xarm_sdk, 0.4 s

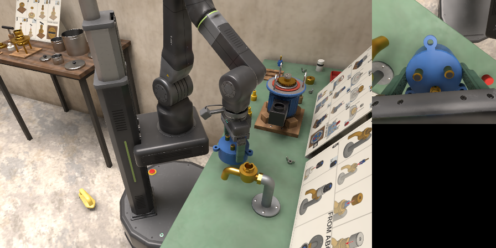R 191 -331 851, 0 0 -100, -3 100 0, 94. Base. Camera -49 -948 1459, 12 78 -61, 98 -20 -6
arm.set_servo_cartesian([190.9, -330.8, 851.4, 179.9, 0.1, -178.5])
arm.set_gripper_position(723)
base.move(0.0, 0.0, 0.0)

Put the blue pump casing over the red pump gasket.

arm.set_servo_cartesian([231.0, -298.9, 940.9, 179.9, 0.1, -146.7])
arm.set_gripper_position(633)
